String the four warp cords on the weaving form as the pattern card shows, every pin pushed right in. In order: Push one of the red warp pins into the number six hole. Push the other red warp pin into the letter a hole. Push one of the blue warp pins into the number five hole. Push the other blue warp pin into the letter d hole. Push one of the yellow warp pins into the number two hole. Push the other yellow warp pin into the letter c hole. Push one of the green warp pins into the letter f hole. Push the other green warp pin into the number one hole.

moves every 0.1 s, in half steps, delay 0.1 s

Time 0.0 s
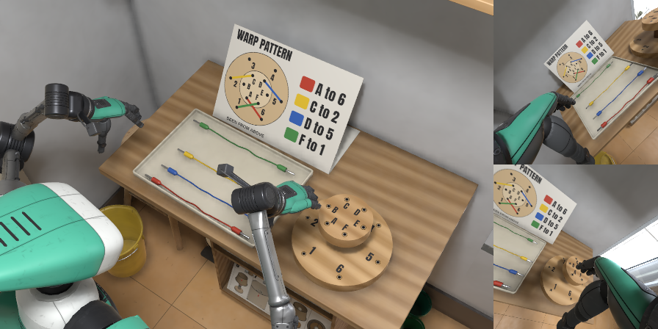C554 R506771413500600500572500569096t515488623i521606624m504606625r487607622l472604602e501773328 L406771474500600500428500430096t515512623i521394624m504394625r487393622l472396602e332782479

hold
Rm500498500
Ri498500500m500481499r500489501l500498501
Ri496500500m500456485r500458494l502476507
Ri495500500m502446462r502437467l506446496
Rm502461457r503451448l507440468
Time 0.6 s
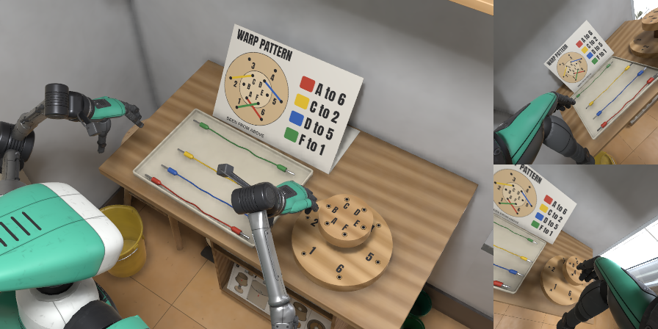C554 R506771413500600500572500569085t515488623i518605624m504570616r487575619l473587608e501773328 L406772474500600500428500431096t515512623i521394624m504394625r487393622l472396602e332782479

Ri498500500m502484471r502479458l505464455
Rl501490466
Rm500499494l500501485
Ri500499500m500500495r500501495
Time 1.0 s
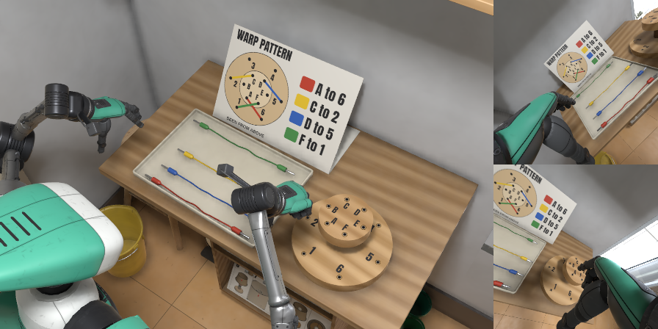C554 R506771413500600500572500569072t515488623i515605624m506544579r490539570l478538564e501773328 L406771474500600500428500431096t515512623i521394624m504394625r487393622l472396602e332782479

R496506504499500499500t500505501i500496501l501501497
R485514511495498494500i500495501e500488500
R473528521491496490500t500508501i500491501l500500499
R466540531487496485500t500507501i500492501
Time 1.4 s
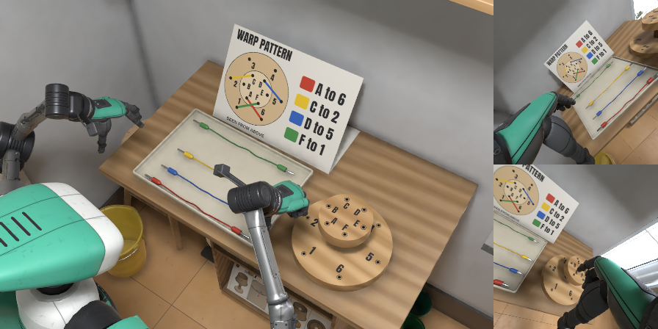C554 R505773414503600498571500570064t515493624i515600625m506544574r490540566l479539560e501772329 L406772474500600500428500431096t515512623i521394624m504394625r487393622l472396602e332783479

R461548538485494484500t500511500i500489500e498490537
R461546538485494481500t500511500i500495500e495480534
R461546535485494481500t500510500i500492500e495476537
R459548535485494481500t500504500e492476542
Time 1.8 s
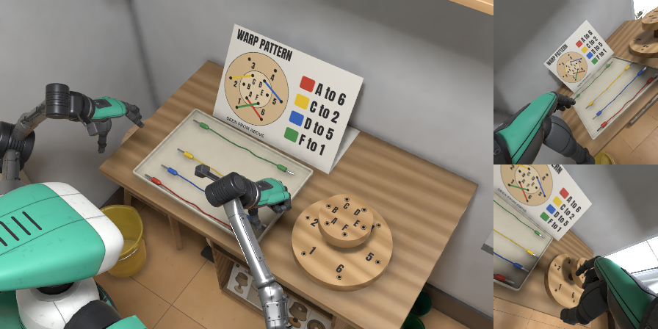C554 R497783422516598487568499573046t515505625i515589625m506544574r490540566l478539560e501769335 L406771474500600500428500431096t515512623i521394624m504394625r487393622l472396602e332783479

R464548532487496485500t500504500
R473530527491496490500i500496500e491486535 L500496500
R484524515495498494500t500503500
Rt500505500i500494500
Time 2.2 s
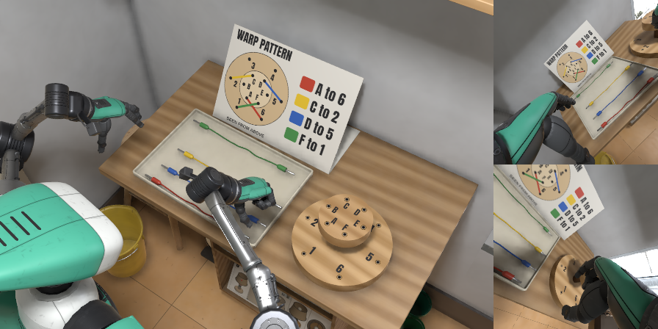C554 R491791428526594479566499575038t515510625i516583626m506544574r490540566l478539560e499766344 L406772474500600500428500431096t515512623i521394624m504394625r487393622l472396602e332782479

Rt501516498i501483498m500500497r500500497l501501498
R500498500500500500500t500503500i500497500m500500499r501500500l501500500
Rt499495500i499507500m500500501r500500501l500500501
hold
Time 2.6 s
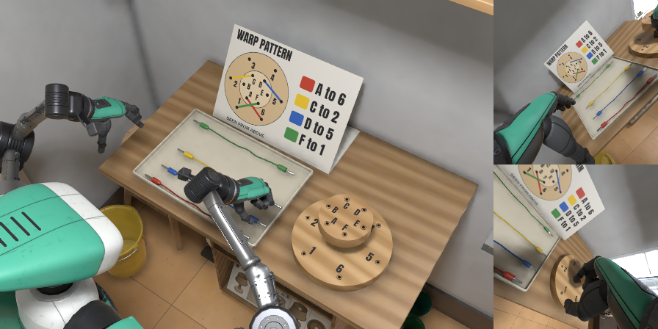C554 R491792428527594479566498575025t516519624i516574625m506544573r491540565l479539559e499766345 L406771474500600500428500431096t515512623i521394624m504394625r487393622l472396602e332782479

hold
R499502499t500501500i500499500
R493512504497498497500t500505500i500496500
R487524512495498494500t501513499i501488499m500500498r500500498l501500498e495490518
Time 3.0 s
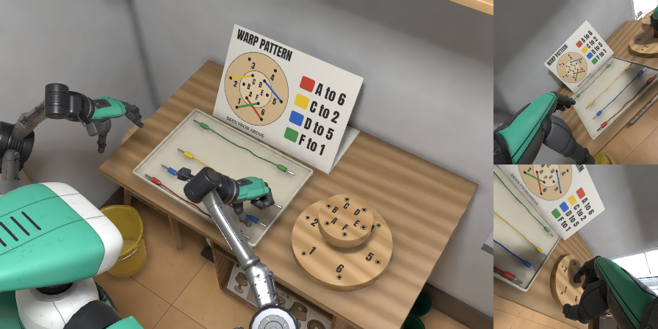C554 R491792428527594479566498575034t515513624i515581625m506544574r490540566l478539560e499766345 L406771474500600500428500431096t515512623i521394624m504394625r487393622l472396602e332782479

R478542520491498490500t500504500i500496500m501500500r500500499l501500500
R473554524488496487500t501509499i501491499m500500499l500500499e486494542
R469558528488494487500t501520495i502480495m500500497r500501498l500500498e482490549
R467556529488494487500t500502500i500497500m500500501r500500501l500500501e477482553
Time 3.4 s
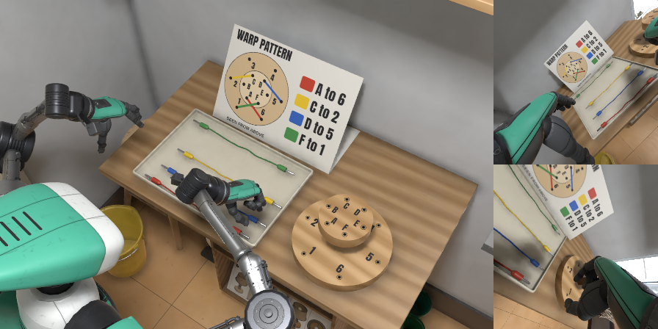C554 R486801432535590473564499577018t515524624i516570625m506544573r490540565l479539559e497765351 L406771474500600500428500431096t515512623i521394624m504394625r487393622l472396602e332783479

R466560528488496487500t500501500i500499500m500500501r500500501l500500501
R466560528489496485500t499491503i498508503m500500502r500500502e470496559
R467562529489496485500
R469558528489496485500t500497501i499503501m500500501e462500559
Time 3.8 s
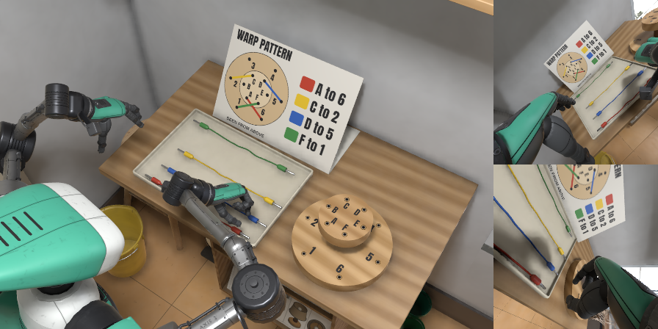C554 R480814438545583466561499579014t515526624i515568625m506544574r490540566l478539559e492763363 L406771474500600500428500431096t515512623i521394624m504394625r487393622l472396602e333783480

R473548524491496490500e463494549
R481530517493496493500
R491518508496498496500
hold
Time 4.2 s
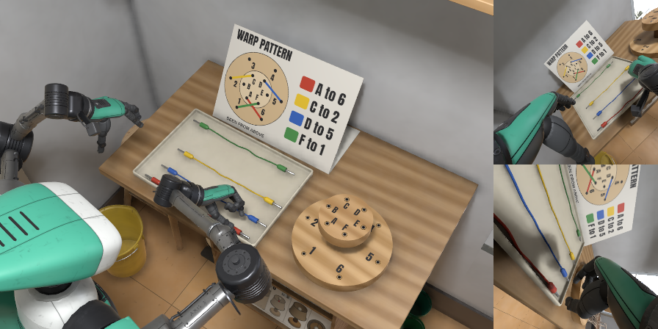C554 R475823443552577462559500580017t515525624i515569625m506544574r490541566l478539559e484762374 L406772474500600500428500431096t515512623i521394624m504394625r487393622l472396602e331782479

hold
hold
hold
hold
R499504499t500501500i500499500
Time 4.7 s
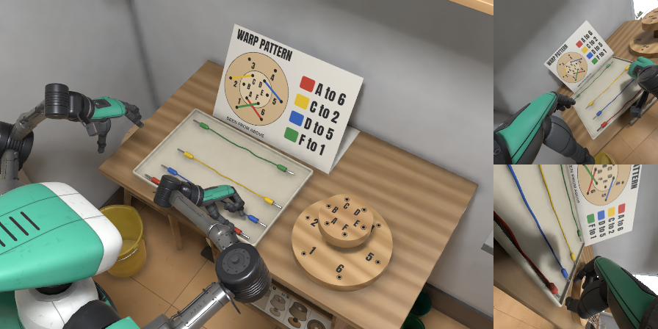C554 R475823443552577462559500581017t515525624i515569625m506544574r490541566l478539559e484763375 L406771474500600500428500431096t515512623i521394624m504394625r487393622l472396602e332782479

R497508497
R496514496500498500500t500506499i500495499m500500499r500500499
R496518496t500503500i500497500m499500500r500499500
R496520496t501505499i501495499r500500499
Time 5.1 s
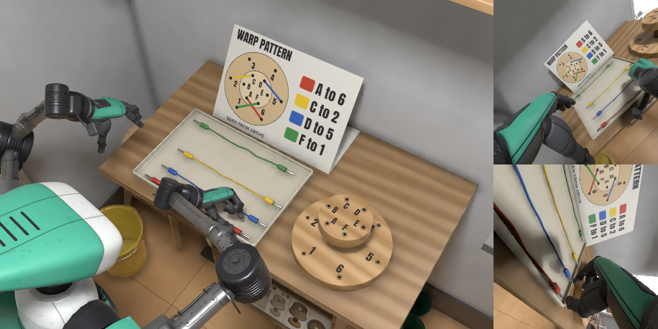C554 R475825442552577462559500581012t515528624i515566625m506543574r490540566l478539559e484764375 L406772474500600500428500431096t515512623i521394624m504394625r487393622l472396602e332782479

R496518498t501512497i502488497m500500497r500500497l501500498
R497518500t500501500i500498500m501500500r500501500l501500500
R500520500t500504499i500496499m500500499r500500499l500500499
R501518499t499493502i498507502m500500502r500500502l500500501
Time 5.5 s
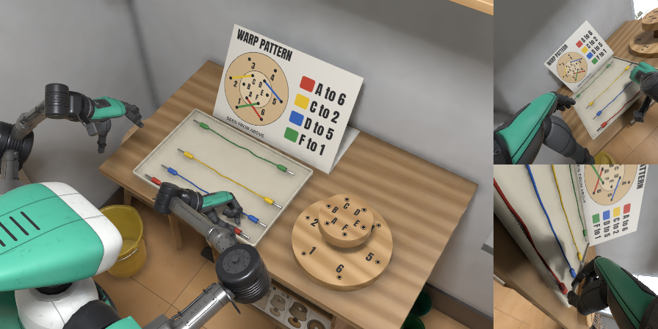C554 R474830442552577462559500581003t516534623i516560624m507543573r490541565l479539558e484765375 L406772474500600500428500431096t515512623i521394624m504394625r487393622l472396602e332782479

R501514499i499505501l500500501
hold
hold
hold
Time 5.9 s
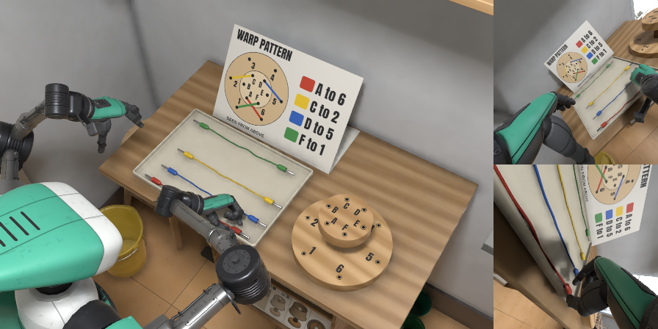C554 R474832442552577462559500581010t515529625i515565625m506543574r490540566l479539559e484767376 L406771474500600500428500431096t515512623i521394624m504394625r487393622l472396602e332782479

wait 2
R501500501
R501500504
R503498506
R504498507
R504498507
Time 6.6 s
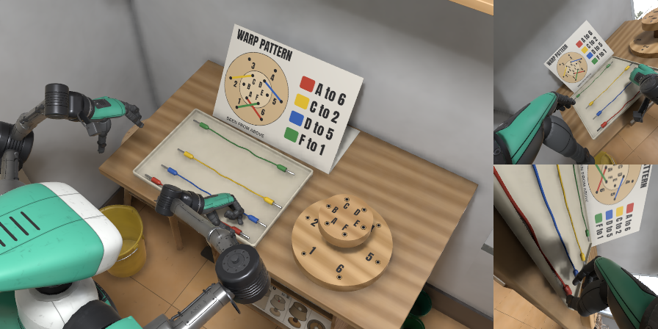C554 R475832443552577462559500581011t515528625i515565625m506543574r490540566l479539559e483767376 L406772474500600500428500431096t515512623i521394624m504394625r487393622l472396602e332782479

R503500506
R503500506
R501500504
R500500503
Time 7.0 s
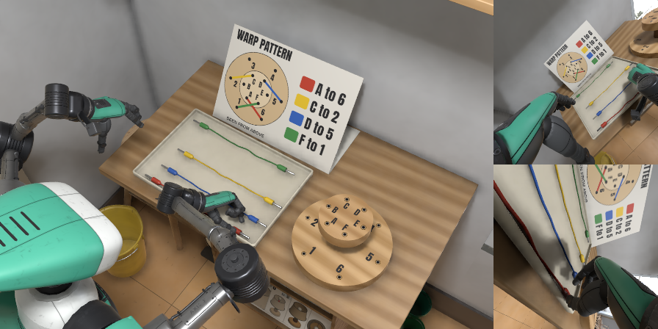C554 R475832444552577462559500581011t515528625i515565625m506543574r490540566l479539559e483767377 L406771474500600500428500431096t515512623i521394624m504394625r487393622l472396602e332782479

hold
hold
R496500496
R493502490
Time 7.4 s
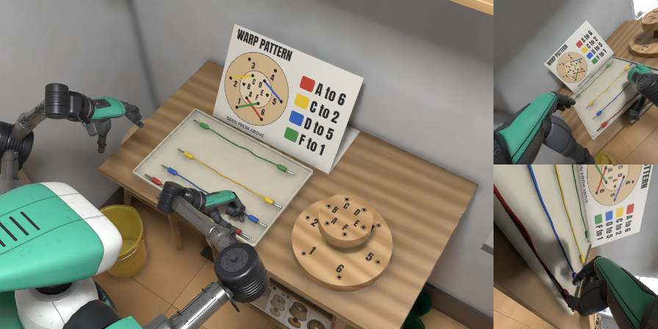C554 R475832445552577462559500581011t514528625i515565625m506543574r490540566l479539559e483767377 L406771474500600500428500431096t515512623i521394624m504394625r487393622l472396602e332782479

R493502490t501500500
R495504491
R497504494t502499500
hold
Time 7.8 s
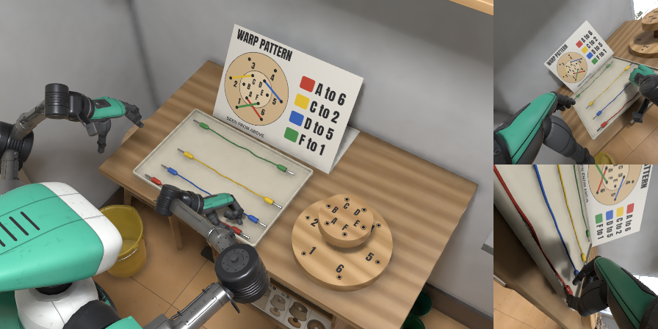C554 R474833443552577462559500581010t515529624i515565625m506543574r490540566l479539559e483767376 L406772474500600500428500431096t515512623i521394624m504394625r487393622l472396602e332782479

hold
R501500501
R501500504t501498500
R503500506
R505500506
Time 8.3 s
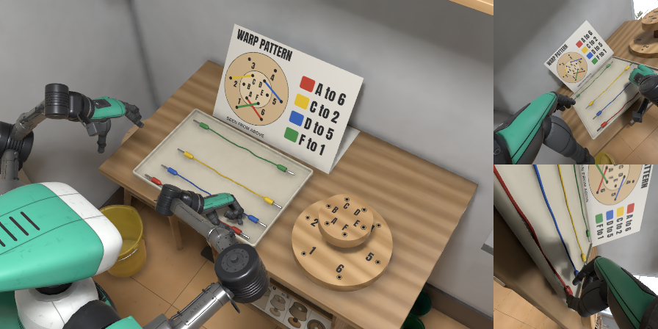C554 R474833443552577462559500581011t515528624i515565625m506543574r490540566l479539559e483767377 L406771474500600500428500431096t515512623i521394624m504394625r487393622l472396602e332782479

R507500507
R505500506
R505500506t502503500
R505500506t502505500
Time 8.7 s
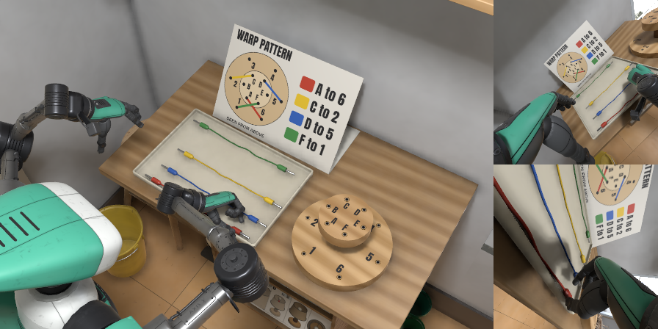C554 R475833444552577462559500581015t514524625i515565625m506543574r490540566l479539559e483767377 L406771473500600500428500431096t515512623i521394624m504394625r487393622l472396602e332782479

Rt502507500
Rt502509499
Rt502510499
Rt503511498
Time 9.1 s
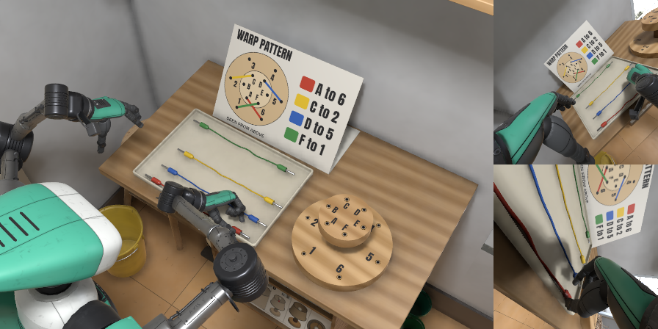C554 R475833445552577462559500581016t514523625i515565625m506543574r490540566l479539559e483767377 L406771473500600500428500431096t515512623i521394624m504394625r487393622l472396602e332782479

Rt503511498
Rt503510498
Rt503510498
hold
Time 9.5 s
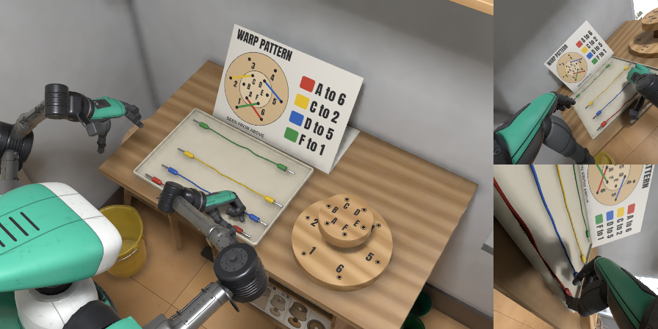C554 R476833445552577462559500581012t514527625i515565625m506543574r490540566l479539559e483767377 L406771473500600500428500431096t515512623i521394624m504394625r487393622l472396602e332782479

Rt504509498
hold
hold
hold
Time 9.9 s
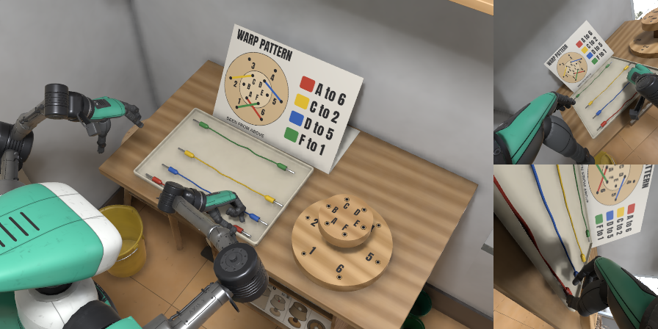C554 R476833445552577462559500581010t514529625i515565625m506543574r490540566l479539559e483767377 L406771473500600500428500431096t515512623i521394624m504394625r487393622l472396602e332782479

hold
hold
R501500501497500503500t503506499i500499500
R501500501493500507500t502504499
R500498500487502512500t501506498i500496499m500500499
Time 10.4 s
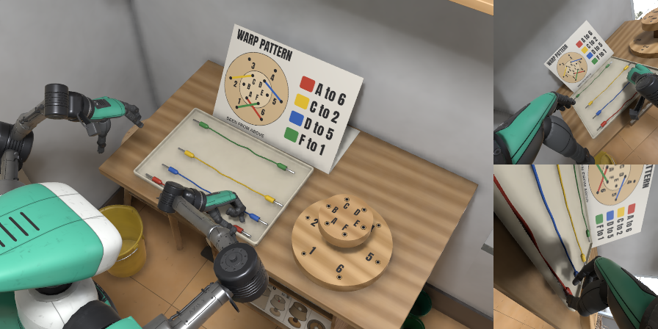C554 R476833445552577461559501581010t515529625i515564625m506543574r490540566l479539559e483767377 L406771473500600500428500431096t515512623i521394624m504394625r487393622l472396602e332782479

R499498499482504513500t501511497i501491497m500500497r500500497l500500498
R499500499481502515500t501517495i502485495m500500497l501500497
R499502499481502515500t502523491i503481492m500500497r500500497
R500506497484502512500t502516493m500500497r500500497l501501497
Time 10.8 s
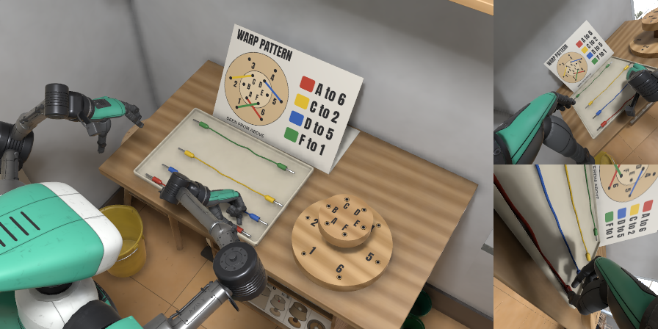C554 R475833444544576452559516579000t516539622i517555622m506543572r490540564l479539558e482768378 L406771474500600500428500430096t515512623i521394624m504394625r487393622l472396602e332782479

R499506496488500508500t501506498i501494498m500500497r500500497
R499508496494500505500t501498501i500502501m500500497r500500497l500500498
R499506496497500503500t500495502i499504502m500500497r500500497l500500498
Rt501497502i500501501m500500497l500500498
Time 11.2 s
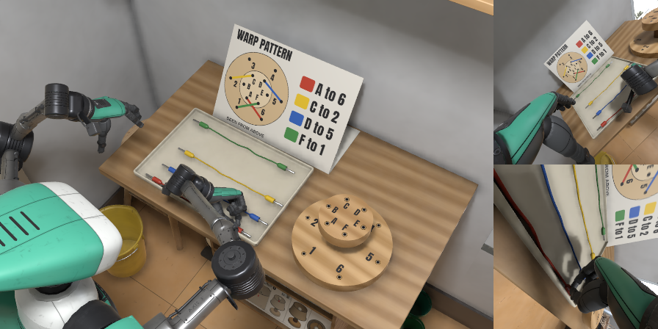C554 R475833444539574445558527577000t515542621i517554622m507544568r490540560l479540555e481768379 L406772474500600500428500431096t515512623i521394624m504394625r487393622l472396602e332782479

Rt501497502i500501501r500501498l500501498
Rt501500500m500501499r499502500l500501500
Rt501502500i500499500r499502500
hold
hold
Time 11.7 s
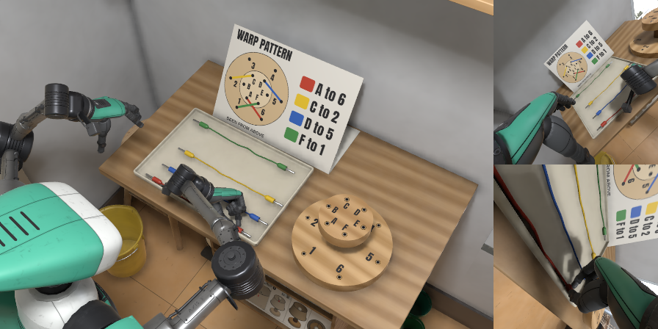C554 R475833444538574445558527577000t515539623i516556624m507545565r490542558l478541553e481769379 L406771474500600500428500431096t515512623i521394624m504394625r487393622l472396602e332782479

R504502499t500501499
R506500500t500503499i500497500
R507500502i500498500
R508502506
R508502509t501502500i500498499
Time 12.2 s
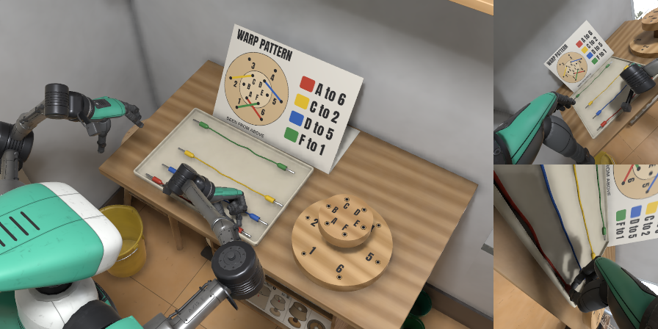C554 R476833444538574444558528577000t515540622i516555624m507545565r490542558l478541553e481768379 L406772474500600500428500431096t515512623i521394624m504394625r487393622l472396602e332782479

R508500512t501502500i500497499
R508502509t502503499i501497499m500500499r500500499l500500499
R505502506t502502500i500499500m499500500
hold
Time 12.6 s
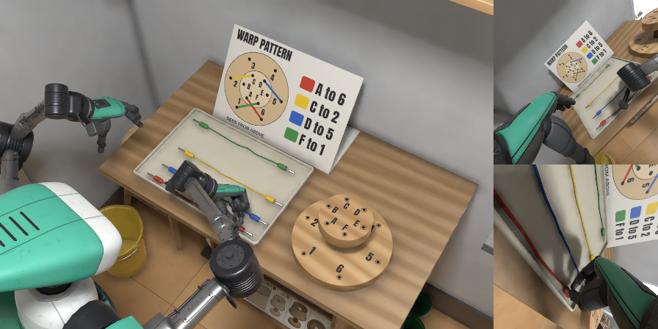C554 R477833446538574444558528576000t514540623i517553623m507545565r490542558l478541553e480769380 L406771474500600500428500431096t515512623i521394624m504394625r487393622l472396602e332782479

Rm500500501l501500500
Rt502503499r500500501
hold
hold
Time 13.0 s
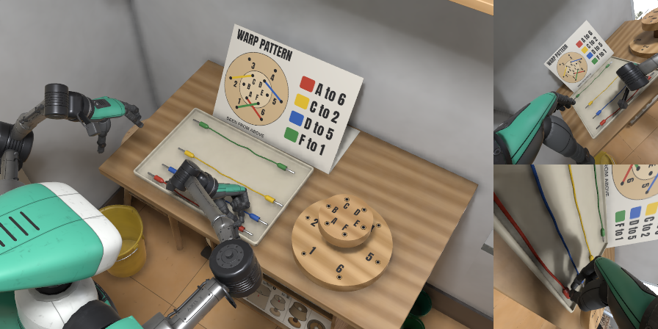C554 R477833447538574444558528576000t513540623i517554624m506545565r490542558l479541552e480769380 L406771474500600500428500431096t515512623i521394624m504394625r487393622l472396602e332782479

hold
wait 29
R500498500503500497500t501496502i499504502m500499506r500499505l500498505
R500494500506498495500t502492502i499507502
R501492499512498492500t502491502i499506501m500500504
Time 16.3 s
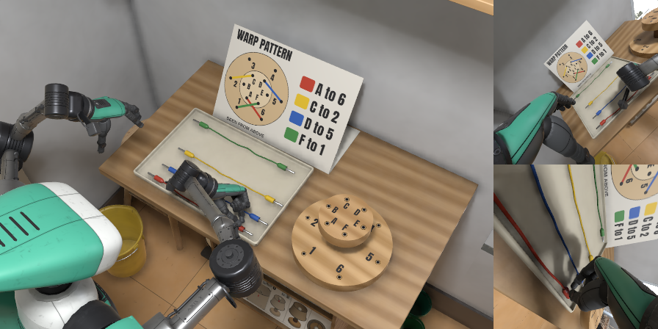C554 R477832447539574445558526577000t514538624i516556625m507544569r490541561l479540555e480769380 L406772474500600500428500431096t515512623i521394624m504394625r487393622l472396602e332782479

R500490497515498489500t501497500i500502500m500500502r500500502l500500502
R499492496516498488500t500496500i500504500m500500502r500500502l500500502
R497496497515498489500t500500499i500502500r500500502
R497500497515498489500t499496500i499505500m500500502
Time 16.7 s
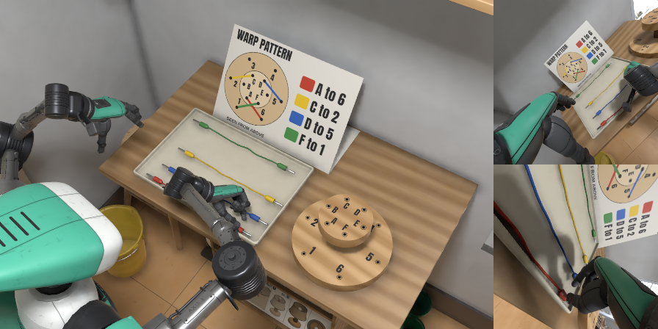C554 R478831447546576454559513580006t515531625i516561625m507544573r490541565l479539559e482767378 L406771474500600500428500431096t515512623i521394624m504394625r487393622l472396602e332782479

R497500497515498489500r500499501
R497498497513500491500t500497500
R497498497507500493500
R499500499504500496500
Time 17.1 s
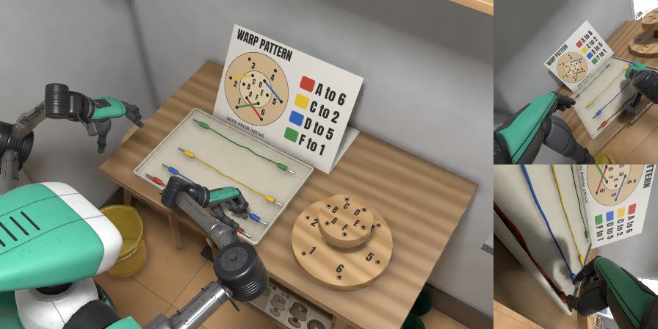C554 R477831446551577462558501581011t515528625i515565625m507544574r490540566l479539559e483766377 L406771474500600500428500431096t515512623i521394624m504394625r487393622l472396602e332782479

hold
hold
R499502499
R499506499
R500508500
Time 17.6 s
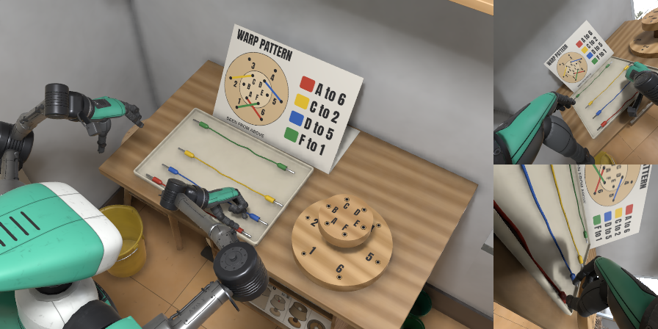C554 R477831446552577463558500581011t515528624i515565625m507544574r490540566l479539559e483766377 L406771474500600500428500431096t515512623i521394624m504394625r487393622l472396602e332782479

R500506500
hold
hold
R501502499
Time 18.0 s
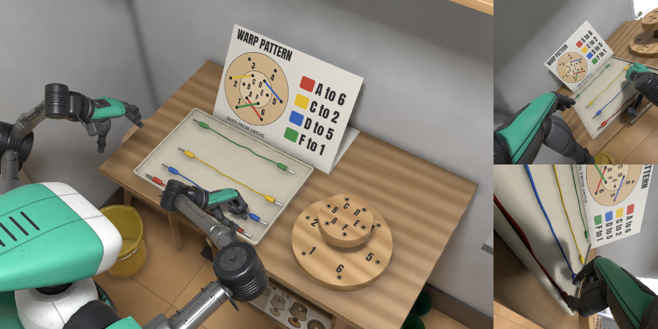C554 R477832446552577463558500581011t514528624i515565625m507544574r490540566l479539559e482766377 L406771474500600500428500431096t515512623i521394624m504394625r487393622l472396602e332782479

hold
Rt502501500
R500500497497500503500
R500498497494500505500
R499496496491500505500
R495494494490500507500
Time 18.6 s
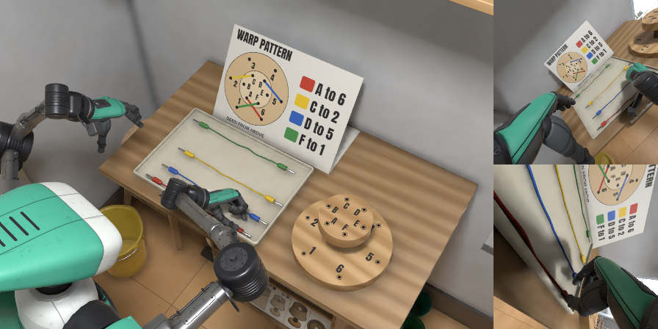C554 R477832446550577461558504581010t515529624i515565625m507544574r490540566l479539559e483766377 L406772474500600500428500431096t515512623i521394624m504394625r487393622l472396602e332782479

R493494493488500508500t501499500
R495496494487500509500t500499500
R496500496487500509500t499499500
R496504496490500509500t499500500
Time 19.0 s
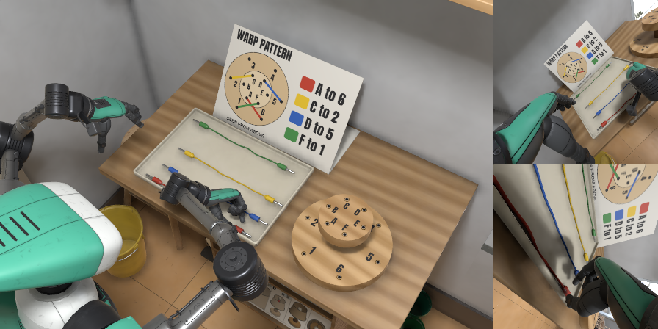C554 R476831444546576454558514580011t516528624i515565625m507544574r490540566l479539559e482766377 L406771474500600500428500431096t515512623i521394624m504394625r487393622l472396602e332782479

R499506496490500509500
R499506496488500508500
R499510499491500505500
R500512500
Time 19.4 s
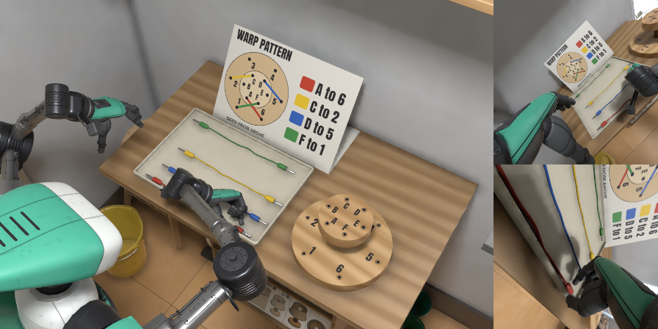C554 R475833443541574447556524579011t515528624i515565625m507544574r490540566l479539559e482767378 L406771474500600500428500431096t515512623i521394624m504394625r487393622l472396602e332782479

R500508500499500501500
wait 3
R500502500
hold
Ri500501500
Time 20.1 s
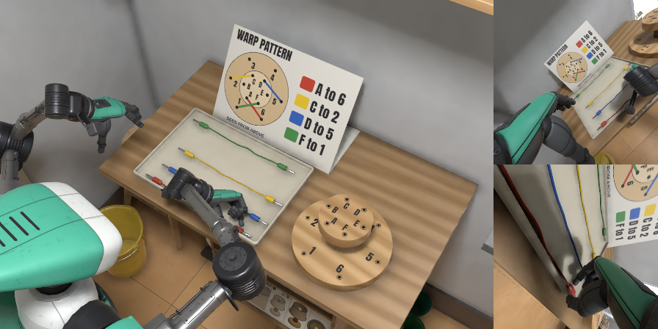C554 R475834443541574447556526579011t515528624i515565625m507544574r490540566l479539559e482768378 L406771474500600500428500431096t515512623i521394624m504394625r487393622l472396602e332782479

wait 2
Rt500505500i501496500
Rt500501500
R499502499i501495500
Rt500499500i500496500
Ri500496500
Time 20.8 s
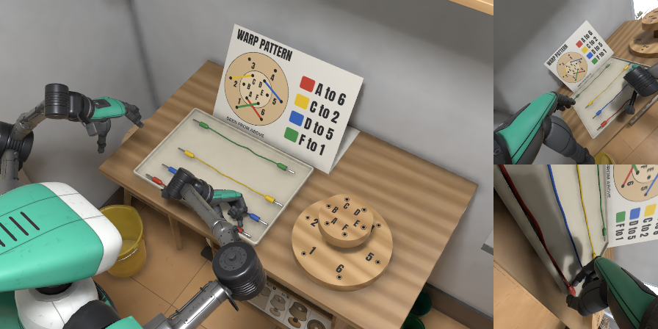C554 R475834443541574447556526579009t515529625i516561625m507544574r490540566l479539559e482768378 L406772474500600500428500431096t515512623i521394624m504394625r487393622l472396602e332782479

Rt501504499i500498499
Rt501509498i501494498m500500498r500500498l500500499
R499502499499500501500t502513497i502490497m500500497r500500497l501500497
R500500500i502490497m500500497r500500497
R500500500497500503500t502510497i502489496m500500497r500500497l501501497
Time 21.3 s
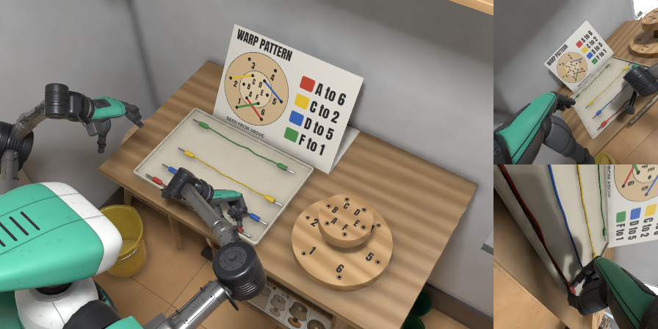C554 R475834443540574446556526578002t514535623i516559625m507544572r490540564l479539557e482768378 L406771474500600500428500431096t515512623i521394624m504394625r487393622l472396602e332782479

R499500499496500504500t502508498m500500497r500500497
R499500499m500500497r500500497l500500498
R499498499496500501500m500500497r500501497l500500498
R499498499497500503500m500500497l500500498
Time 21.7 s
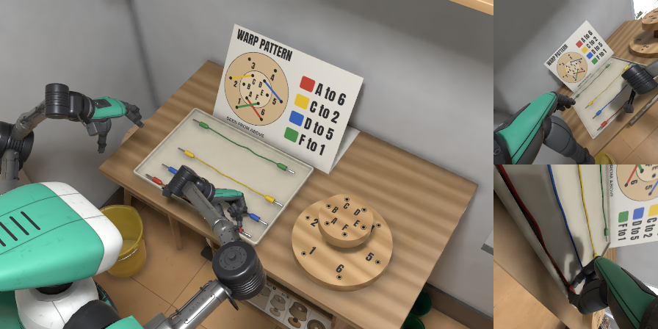C554 R475834444539573444556529578001t514535623i516558625m507544568r490540560l479540554e481768379 L406772474500600500428500431096t515512623i521394624m504394625r487393622l472396602e332782479

Rm500500497r500501497l500501498
hold
Ri501491497m500500497r500501498l500501499
hold
hold
